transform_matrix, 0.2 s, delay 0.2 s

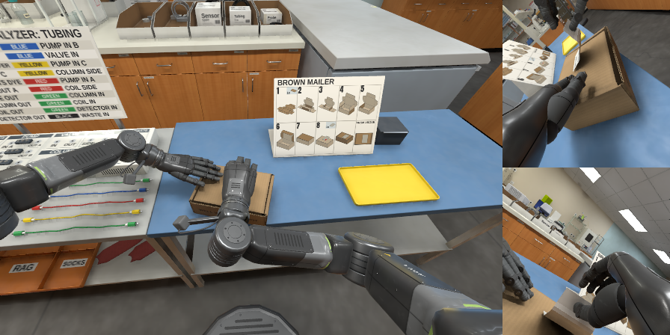R 453 19 965, 71 -9 -70, 70 -9 71, 23, tips 15 27 125, 22 65 126, 4 65 125, -13 65 122, -27 67 109. L 516 175 847, 1 -19 -98, -2 98 -19, 29, tips 55 -104 75, 27 -144 97, 4 -151 105, -18 -145 98, -40 -123 85. Base. Head -3 46. Camera 87 -2 1398, 67 -4 -74, -5 -100 0
right matrix: 0.124 0.697 0.707 0.453 0.992 -0.087 -0.088 0.019 0.000 0.712 -0.702 0.965; gripper: 0.023; thumb: 0.015 0.027 0.125; index: 0.022 0.065 0.126; middle: 0.004 0.065 0.125; ring: -0.013 0.065 0.122; little: -0.027 0.067 0.109
left matrix: -1.000 -0.018 0.014 0.516 -0.020 0.982 -0.188 0.175 -0.010 -0.188 -0.982 0.847; gripper: 0.029; thumb: 0.055 -0.104 0.075; index: 0.027 -0.144 0.097; middle: 0.004 -0.151 0.105; ring: -0.018 -0.145 0.098; little: -0.040 -0.123 0.085
base: 0.000 0.000 0.000
head: -0.050 0.801

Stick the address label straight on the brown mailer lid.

right matrix: 0.127 0.700 0.702 0.453 0.992 -0.091 -0.088 0.019 0.002 0.708 -0.706 0.964; thumb: 0.015 0.026 0.125; index: 0.022 0.066 0.126; middle: 0.004 0.064 0.126; little: -0.028 0.067 0.109
left matrix: -1.000 -0.021 0.011 0.516 -0.023 0.985 -0.173 0.175 -0.007 -0.174 -0.985 0.845; thumb: 0.055 -0.103 0.075; middle: 0.003 -0.153 0.100
head: -0.052 0.800
